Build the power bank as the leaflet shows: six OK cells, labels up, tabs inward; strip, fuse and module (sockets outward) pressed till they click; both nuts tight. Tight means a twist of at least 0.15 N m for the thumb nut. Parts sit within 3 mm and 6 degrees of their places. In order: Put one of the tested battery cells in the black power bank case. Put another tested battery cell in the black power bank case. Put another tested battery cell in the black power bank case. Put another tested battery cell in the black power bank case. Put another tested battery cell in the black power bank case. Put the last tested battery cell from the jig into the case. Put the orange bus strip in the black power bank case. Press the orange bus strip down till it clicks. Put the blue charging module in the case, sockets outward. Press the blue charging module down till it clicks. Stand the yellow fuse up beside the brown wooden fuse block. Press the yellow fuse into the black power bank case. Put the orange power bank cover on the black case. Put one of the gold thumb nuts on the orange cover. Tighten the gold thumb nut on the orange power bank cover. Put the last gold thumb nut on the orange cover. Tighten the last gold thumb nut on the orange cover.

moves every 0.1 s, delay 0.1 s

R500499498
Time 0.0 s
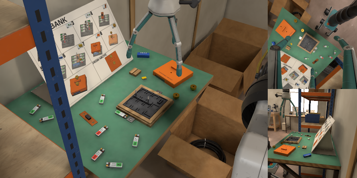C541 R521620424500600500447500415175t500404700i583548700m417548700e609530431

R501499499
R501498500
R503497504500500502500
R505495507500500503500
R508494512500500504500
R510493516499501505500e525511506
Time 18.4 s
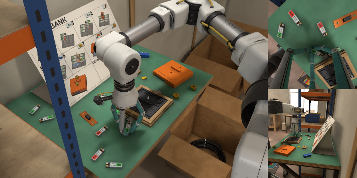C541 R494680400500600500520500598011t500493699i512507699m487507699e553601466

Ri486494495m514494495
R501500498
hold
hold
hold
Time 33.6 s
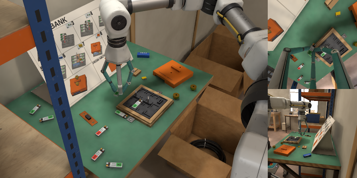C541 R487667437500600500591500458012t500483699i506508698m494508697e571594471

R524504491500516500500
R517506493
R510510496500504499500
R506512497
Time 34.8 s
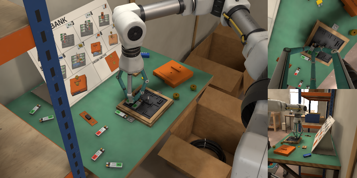C541 R499674434500600500578500437012t500483699i506508698m494508697e578597473

hold
R500500499500499500500
R500500499500498500500
R500501499
R500501499500498500500
R500502499
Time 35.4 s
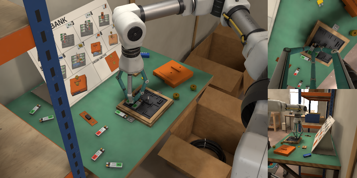C541 R498674434500600500579500438012t500483699i506508698m494508697e578598473

hold
R500502498
hold
hold
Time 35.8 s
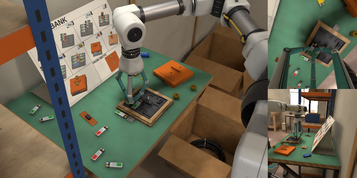C541 R498675434500600500580500439012t500483699i506508698m494508697e578598473

hold
Rt500510497i495493497m503493498
Rt500504499i502497500m497497500
Rt500498500i509501501m490501502
R500500499t500495500i512502502m488503502
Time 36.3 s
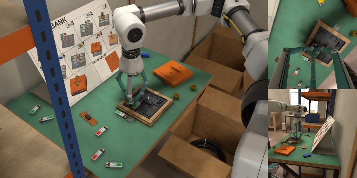C541 R498675434500600500579500439013t500483699i507508698m494508697e577598473

Ri512502502m488502502
Rt500495501i505502501m495502501
Rt500498501m497501501
Rt500500501
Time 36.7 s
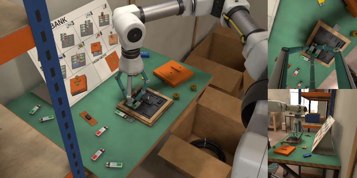C541 R498675434500600500580500439030t500478700i518510699m482510699e577598473

Rt500501500
Ri502502501m498501501
R501499498m498502501
Rm497502501
hold
R501498499
hold
hold
Ri502501500
R500499498
Ri501501500m500501500
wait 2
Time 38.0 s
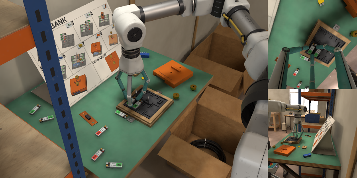C541 R498675434500600500580500439032t500479700i520511700m480511700e578598473

R500497498t500495500i504504500m496503500
R500495498i505504500m497502500
R501490498i505504500
R501486498
R501482499e505492500
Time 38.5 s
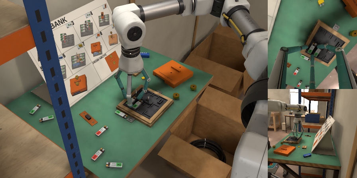C541 R498674433500600500580500439041t500474700i525514699m477513700e577598473

R500479499i498499500
R499479498i498498500
R497480497500499500500
R495482496500493500500i499499500
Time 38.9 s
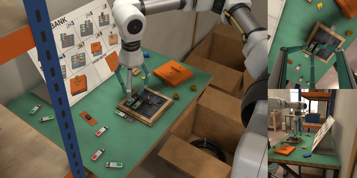C541 R498668433500600500580500439041t500474700i524514699m477513700e578595473

R493485495500486500500
R491489493500480500500
R489492492500476500500
R489494491500475500500
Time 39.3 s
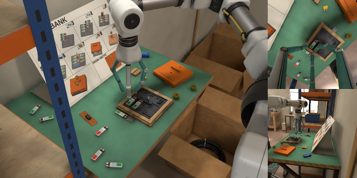C541 R496664432500600500588500452040t500474700i523513699m477513700e576593472

R488494491500474500500
R489494491500474500500
R488494492500474500500e490496497
R488495492500474501500e488497496
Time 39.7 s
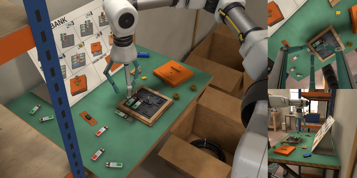C541 R493662430501600500597499475040t500474700i523513699m477513700e571593471

R487495492500474501500
R487496491501474501500
R487496491501475500500
R487496491500475500500
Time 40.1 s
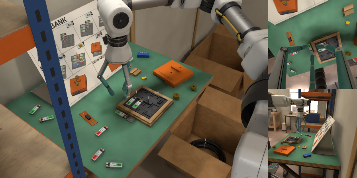C541 R488661428500600500600500506040t500474700i523513699m477513700e567592470

R487496491500475500500
R487496491500474500500
R487495491500474500500
R487495491500474500500
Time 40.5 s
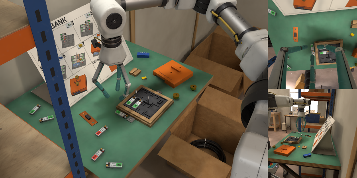C541 R484660425500600500594500534040t500474700i523513699m477513700e562592468

R487494491500474501500
R487494491500474501500
R487494491500474500500
R487495491500475500500e487498494
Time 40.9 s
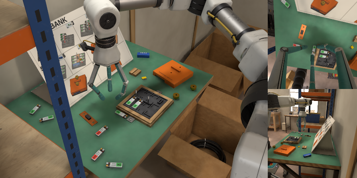C541 R480659423500600500581500559040t500474700i523513699m477513700e557592467

R487495490500475500500
R487495490500475500500
R487495491500474500500
R487495491500474500500
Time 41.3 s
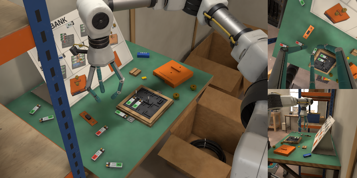C541 R476657420501600500562500579040t500474700i523513699m477513700e553591465

R486495491500474501500
R486495491500474501500
R486495491500474501500
R485495492500474500500
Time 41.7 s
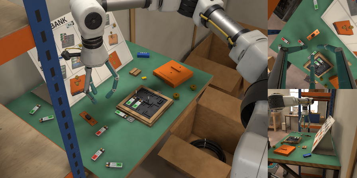C541 R471656418500600500537500593040t500474700i523513699m477513700e548592462

R485495493501474500500
R485494493501475500500
R486495493500475500500
R485495492500475501500
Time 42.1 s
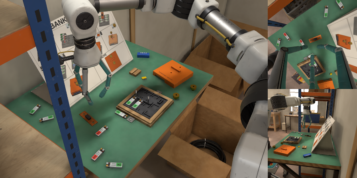C541 R467655416500600500513500599040t500474700i523513699m477513700e544592460

R485495492500474501500
R485495492500474501500
R485495492500474500500e486499490
R485495492500474500500e487498490
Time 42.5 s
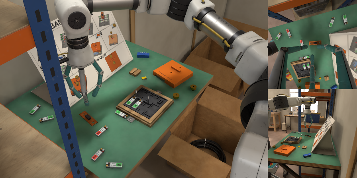C541 R462654414500600500482500598040t500474700i523513699m477513700e539592457

R485495492500474500500
R485495492501474500500
R485495492501475500500
R485495492500475500500
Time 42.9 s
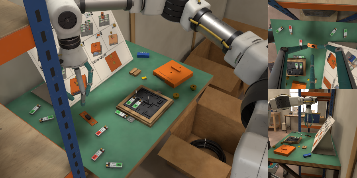C541 R457652412500600500455500589040t500474700i523513699m477513700e535591454

R485495492500474500500
R485495492500474501500
R485495492500474501500
R485494491500474501500
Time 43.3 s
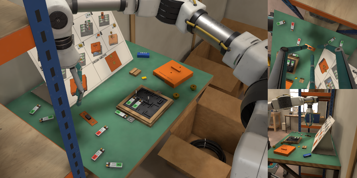C541 R452651410500600500432500573040t500474700i523513699m477513700e531591450

R485494492500475500500
R486495492500477500500
R488496494500479500500
R491497494500484500500
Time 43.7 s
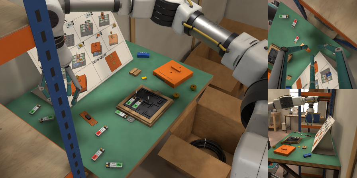C541 R447650408500600500415500552040t500474700i523513699m477513700e527591446

R494497496501489500500
R496498497501494500500
hold
hold
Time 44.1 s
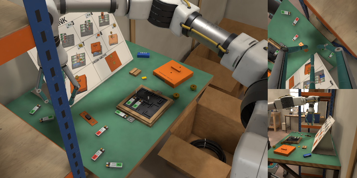C541 R445649407500600500409500541040t500474700i523513699m477513700e525591444

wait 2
R500502498
R500509499e497516504
R500520499499500500500e494531507
R500530500e492542510
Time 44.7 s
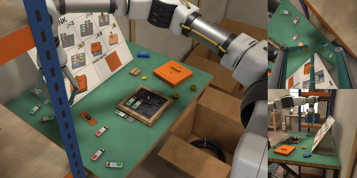C541 R445650407500600500409500541040t500474700i523513699m477513700e524591444

R499534500e492545511
R500531499e492542510
R501525498e492537509
R501515498501500500500e492531508
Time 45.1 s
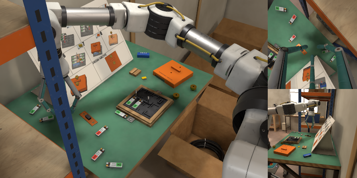C541 R444660407500600499409501541040t500474700i523513699m477513700e522605447

R502506498e494521506
R502500498
hold
hold
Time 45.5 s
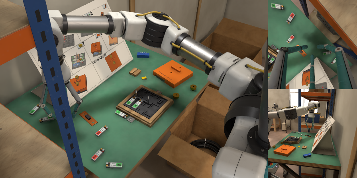C541 R444664408500600500409500541040t500474700i523513699m477513700e520612449

hold
hold
R498500499
R495500498
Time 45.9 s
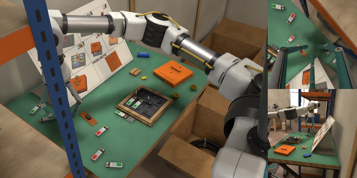C541 R445664407500600500409500541040t500474700i523513699m477513700e520612449

R490501498501501501500
R485501498
R481501498502501501500
R477501497502502501500
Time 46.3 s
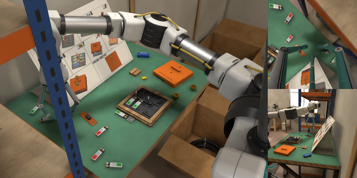C541 R442664407500600500409500541040t500474700i523513699m477513700e519612448

R476501498502502501500
R475501500502502501500
R476501504
R477502507
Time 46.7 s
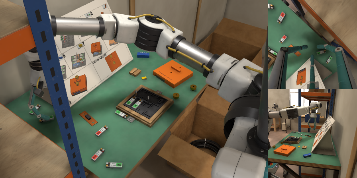C541 R435665407500600502410499543040t500474700i523513699m477513700e514611442

R478503508
R479503510
R479504511
R480505513
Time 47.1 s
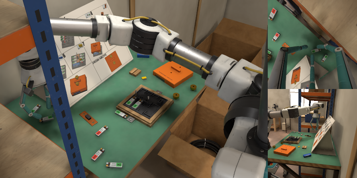C541 R427666410500600503410498543040t500474700i523513699m477513700e510611437

R481507514
R482509515
R483510515
R484511515
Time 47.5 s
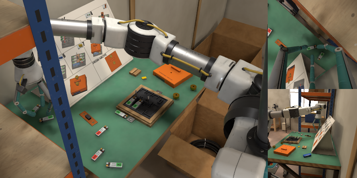C541 R421668415499600503410498544040t500474700i523513699m477513700e507611433

R484511515
R484511515
R485511515
R486510514
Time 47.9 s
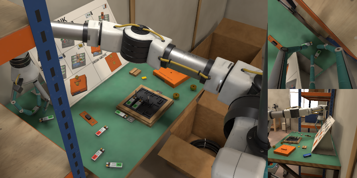C541 R416672420499600502410498544040t500474700i523513699m477513700e504613428

R487509513
R487507512
R489506510
R492505509
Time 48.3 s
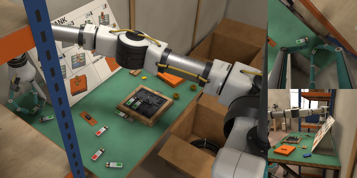C541 R411675425499600502410498544040t500474700i523513699m477513700e501614421

R495504506
R498502504
hold
hold
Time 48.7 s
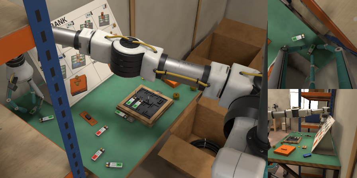C541 R408677427499600502410498543040t500474700i523513699m477513700e497614412

hold
hold
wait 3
R503500499
R503501499
